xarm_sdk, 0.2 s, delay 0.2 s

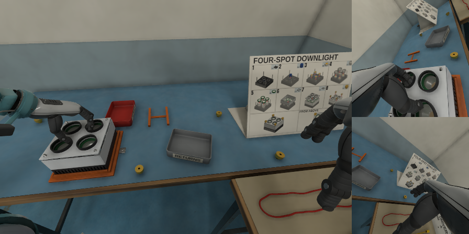R 399 -93 250, 0 0 -100, 100 0 0, 96, tips 15 -12 123, 21 106 124, 4 106 125. L 332 440 108, 0 0 -100, -98 18 0, 48, tips 16 -13 124, 21 -76 126, 5 -77 126. Base. Camera 201 39 438, 67 35 -66, 46 -89 0
right.set_servo_cartesian([399.3, -92.6, 250.3, -180.0, 0.0, 90.0])
right.set_gripper_position(850)
right.move_thumb(15.0, -11.9, 123.1)
right.move_index(21.2, 105.6, 124.3)
right.move_middle(4.0, 106.2, 125.3)
left.set_servo_cartesian([332.0, 440.1, 108.4, -179.8, -0.1, -100.4])
left.set_gripper_position(429)
left.move_thumb(15.6, -13.3, 124.4)
left.move_index(21.0, -76.3, 125.6)
left.move_middle(4.7, -77.2, 125.7)
base.move(0.0, 0.0, 0.0)

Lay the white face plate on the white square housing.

right.set_servo_cartesian([399.2, -92.6, 250.4, -180.0, 0.0, 90.0])
left.set_servo_cartesian([331.9, 440.0, 105.6, -179.8, 0.0, -100.5])
left.set_gripper_position(489)
left.move_thumb(15.7, -9.7, 124.5)
left.move_index(20.9, -80.3, 125.7)
left.move_middle(4.9, -81.3, 125.8)
base.move(-0.1, 0.2, 0.0)
